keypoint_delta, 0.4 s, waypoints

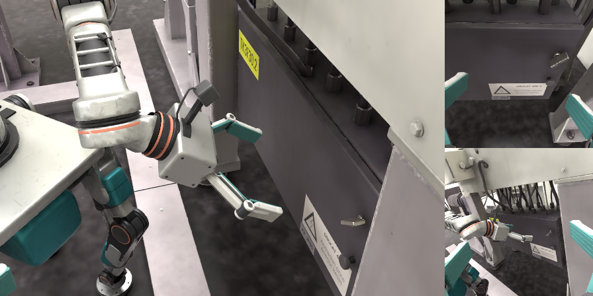R -101 306 176, 48 7 88, 88 4 -48, 144. L 61 501 534, 81 55 19, 13 14 -98, 144. Camera 1090, -1 64 77, 100 2 0

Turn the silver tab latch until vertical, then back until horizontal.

R500500500496500502504500498 L530516465475524491583379427
